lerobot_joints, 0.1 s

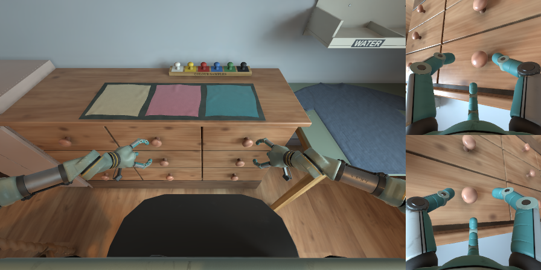R joints 36 64 -68 115 -161 42 151, 493 -266 784, 62 33 -71, -7 93 37, 75, tips 0 -46 146, 40 23 146, -39 23 146. L joints 39 66 -74 114 -163 35 157, 494 271 783, 63 -36 -69, 10 92 -39, 75, tips 0 46 147, 39 -22 147, -40 -23 147. Torso joints 360. Base. Head 0 50. Camera 101 0 1389, 63 0 -77, 0 -100 0
{"right_j1.pos": 35.8, "right_j2.pos": 64.1, "right_j3.pos": -67.6, "right_j4.pos": 115.4, "right_j5.pos": -160.8, "right_j6.pos": 42.0, "right_j7.pos": 150.6, "right_grip.pos": 53, "right_thumb_x.pos": 0.0, "right_thumb_y.pos": -45.6, "right_thumb_z.pos": 146.3, "right_index_x.pos": 39.6, "right_index_y.pos": 22.6, "right_index_z.pos": 146.3, "right_middle_x.pos": -39.1, "right_middle_y.pos": 22.8, "right_middle_z.pos": 146.2, "left_j1.pos": 39.4, "left_j2.pos": 65.7, "left_j3.pos": -73.9, "left_j4.pos": 113.9, "left_j5.pos": -162.8, "left_j6.pos": 34.8, "left_j7.pos": 157.1, "left_grip.pos": 53, "left_thumb_x.pos": 0.0, "left_thumb_y.pos": 45.8, "left_thumb_z.pos": 146.7, "left_index_x.pos": 39.2, "left_index_y.pos": -22.5, "left_index_z.pos": 146.7, "left_middle_x.pos": -39.7, "left_middle_y.pos": -23.0, "left_middle_z.pos": 146.6, "t1.pos": 359.6, "forward.pos": 0.0, "left.pos": 0.0, "turn_left.pos": 0.0, "pan.pos": 0.0, "tilt.pos": 50.4}

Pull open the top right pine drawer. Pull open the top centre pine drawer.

{"right_j1.pos": 21.0, "right_j2.pos": 60.6, "right_j3.pos": -53.7, "right_j4.pos": 113.0, "right_j5.pos": -165.9, "right_j6.pos": 35.0, "right_j7.pos": 150.5, "right_grip.pos": 55, "right_thumb_x.pos": 0.0, "right_thumb_y.pos": -45.9, "right_thumb_z.pos": 146.4, "right_index_x.pos": 40.4, "right_index_y.pos": 23.5, "right_index_z.pos": 146.3, "right_middle_x.pos": -40.2, "right_middle_y.pos": 23.4, "right_middle_z.pos": 146.3, "left_j1.pos": 20.6, "left_j2.pos": 61.9, "left_j3.pos": -54.5, "left_j4.pos": 111.3, "left_j5.pos": -166.2, "left_j6.pos": 29.4, "left_j7.pos": 153.6, "left_grip.pos": 55, "left_thumb_x.pos": 0.0, "left_thumb_y.pos": 46.8, "left_thumb_z.pos": 146.8, "left_index_x.pos": 40.3, "left_index_y.pos": -23.0, "left_index_z.pos": 146.8, "left_middle_x.pos": -40.2, "left_middle_y.pos": -23.6, "left_middle_z.pos": 146.6, "t1.pos": 359.2, "forward.pos": 0.0, "left.pos": 0.0, "turn_left.pos": 0.0, "pan.pos": 0.0, "tilt.pos": 50.4}
